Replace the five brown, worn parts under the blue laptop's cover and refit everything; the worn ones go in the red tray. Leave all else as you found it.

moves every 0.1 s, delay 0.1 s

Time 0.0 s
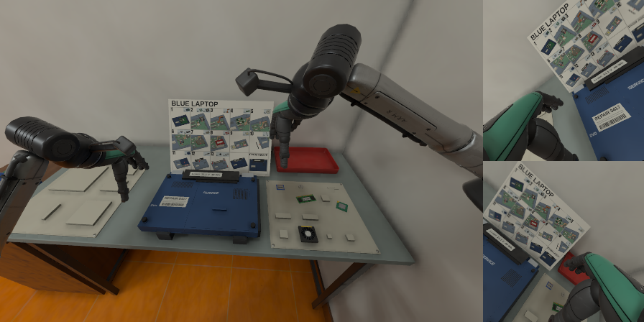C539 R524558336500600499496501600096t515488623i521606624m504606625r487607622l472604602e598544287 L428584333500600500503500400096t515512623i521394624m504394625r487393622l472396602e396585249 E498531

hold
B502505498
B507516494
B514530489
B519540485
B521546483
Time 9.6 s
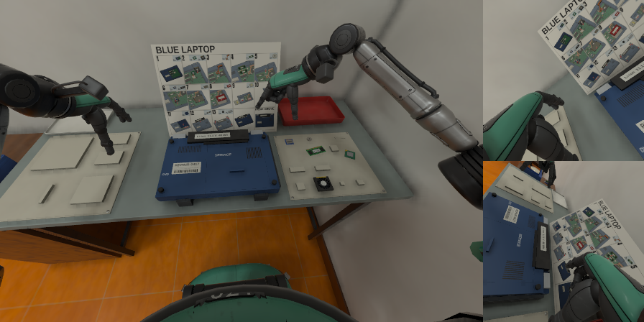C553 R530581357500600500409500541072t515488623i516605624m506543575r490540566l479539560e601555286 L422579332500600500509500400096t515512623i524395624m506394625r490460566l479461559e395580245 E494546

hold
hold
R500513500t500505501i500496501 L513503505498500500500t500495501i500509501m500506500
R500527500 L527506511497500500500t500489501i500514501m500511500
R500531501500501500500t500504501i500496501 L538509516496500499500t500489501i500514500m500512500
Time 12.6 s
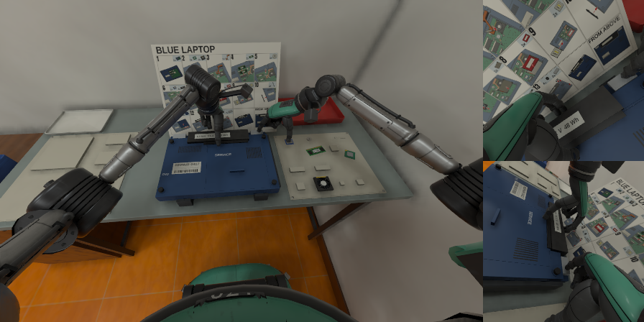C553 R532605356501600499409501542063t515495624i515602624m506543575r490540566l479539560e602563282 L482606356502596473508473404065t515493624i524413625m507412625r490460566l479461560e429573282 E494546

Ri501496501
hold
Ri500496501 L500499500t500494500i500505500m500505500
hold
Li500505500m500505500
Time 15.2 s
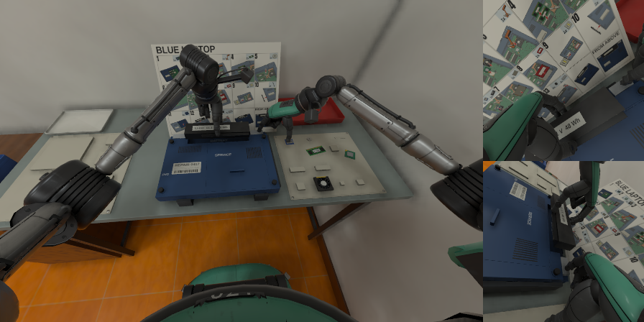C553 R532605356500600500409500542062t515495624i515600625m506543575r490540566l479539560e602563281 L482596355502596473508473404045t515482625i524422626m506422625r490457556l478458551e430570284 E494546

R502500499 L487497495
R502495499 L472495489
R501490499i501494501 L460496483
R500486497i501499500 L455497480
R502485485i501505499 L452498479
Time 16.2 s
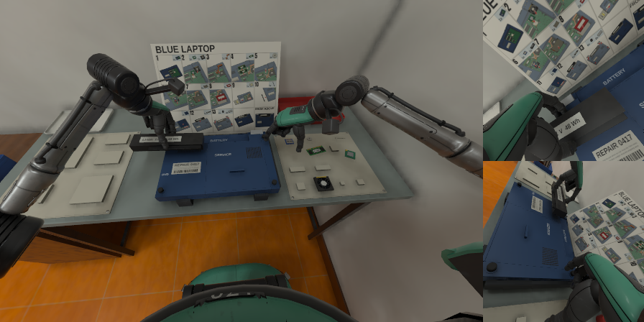C553 R536598333502600499409502542062t515494624i515599625m506543575r490540566l479539560e616555267 L441594338502596473508473404045t515482625i524423626m506422625r490457556l478459551e398573262 E494546

R509503450 L452499479
R508506457499499501500 L453499480
R504512474 L453498480
R502517491 L453498480t505459485
R502516499 L452499480
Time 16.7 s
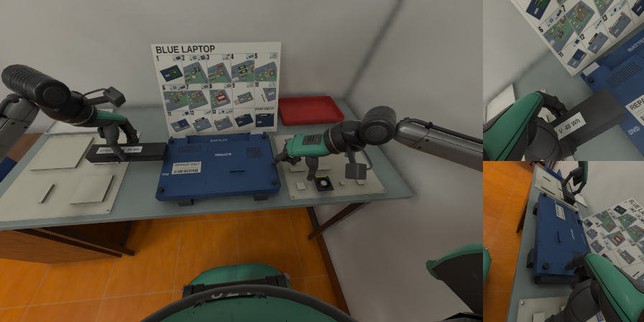C553 R539604316502600499409502541062t515494624i515599625m506543575r490540566l479539560e624545255 L413594326503596473508473404045t515482625i524423626m506422625r490457556l478459551e384567243 E494546

R503512500 L452499480e479475463
R503507500 L452500480
L455504481
L466519487
Ri500498501 L479532492
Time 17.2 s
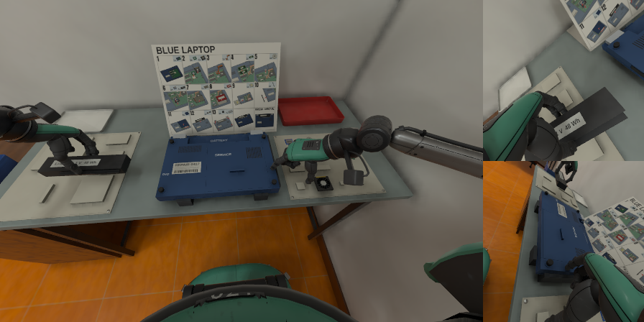C553 R539605316500600500409500541063t515494624i515601625m506543575r490540566l479539560e625545255 L392597318503596473508473404045t515482625i524423626m506422625r490457556l478459551e376556226 E494546

L490534497
Ri500497501 L497527500
Ri499497501 L500519501
L500513501
L501507500
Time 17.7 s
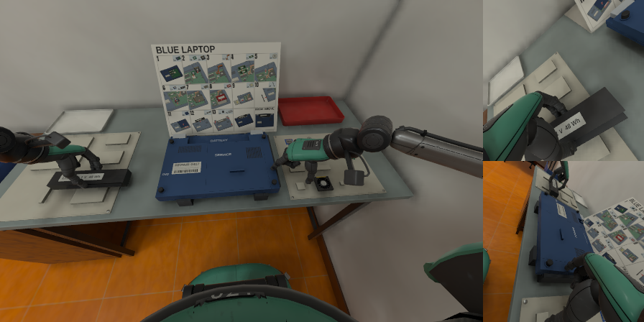C553 R539605316499600500409499541062t515495624i515600626m506543575r490540566l479539560e625545254 L389611317503596472508472404045t515482625i524423626m506422625r490457556l478459551e378560223 E494546

Lt504468491i499517497m499516496
Lt501489498i500506499m500506499
L500502501t500501500i500499500m500499500
Ri500497500 Lt500501500i500498500m500499500
Lt500501500i500498500m500498500
Lt500502500i500498500m500498500
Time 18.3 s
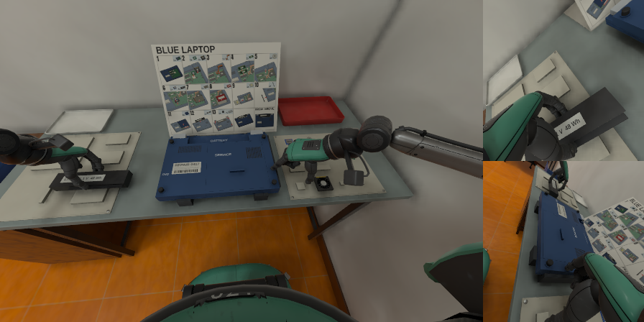C553 R539605316499600500409499541062t515495624i515601625m506543575r490540566l479539560e625545255 L389611317503596472508472404049t515485624i524421626m506420626r490457556l478459551e378560223 E494546

Lt500506500i500495500m500494500r500501501l500501501
Ri500495501 Lt501513500i500490500m500490500r500501502
L500501500t501514500r500502506l501502505
Lt501512499i500496500m500496500r500501504l501501504
L500499501t500502500i500501500m500501500
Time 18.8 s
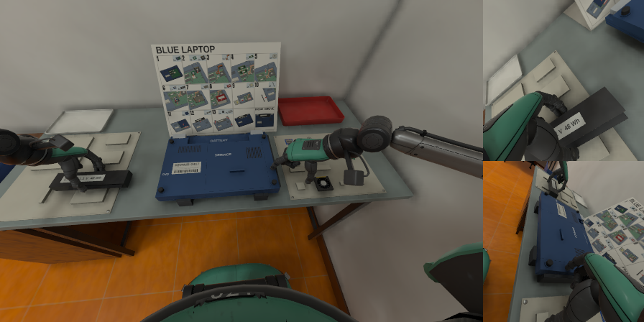C553 R539605316499600500409499541062t515495624i515600625m506543575r490540566l479539560e625545255 L389612316503596472508472404072t515498624i524411626m506411626r490459561l478461555e378560223 E494546

L500494501t500497500r500502503l500500502
L500488501t499495501r500502503
Ri500495502 L500482501t500496500r500501503l500500502
Ri500494502 L500480500r500500502
L500487500l501500502
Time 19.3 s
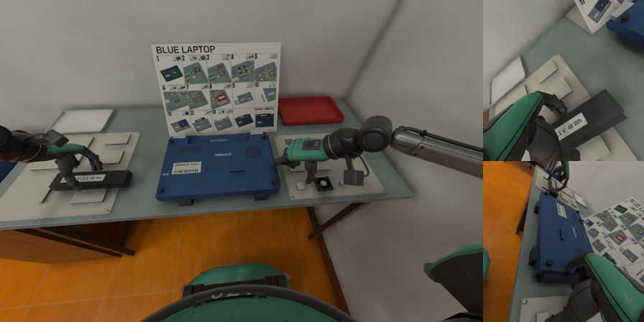C553 R539605316499600500409499541062t515495624i515600625m506543575r490540566l479539560e625545255 L389605317503596473508473404066t515494624i524413626m506412626r490461564l478461557e377558223 E494546

L500496501r500499502
L500500501500500499500
L500500501l500500501
hold
hold
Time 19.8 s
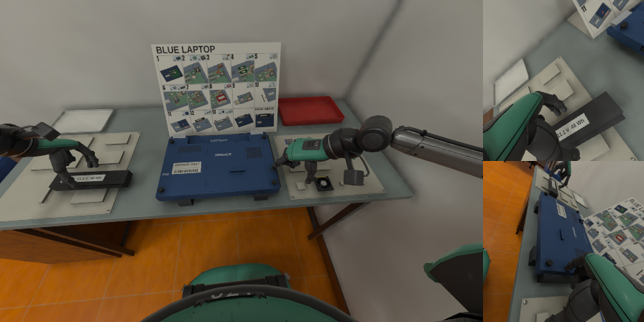C553 R539605316499600500409499541062t515495624i515600626m506543575r490540566l479539560e625545255 L389604317504596473508472404066t515493624i524413626m506412626r490460566l479461559e377557223 E494546

hold
Ri500494501
L500500502
hold
L500500501
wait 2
Lt500501500i500499500m500501499
Lt500505500i498494500m499512496
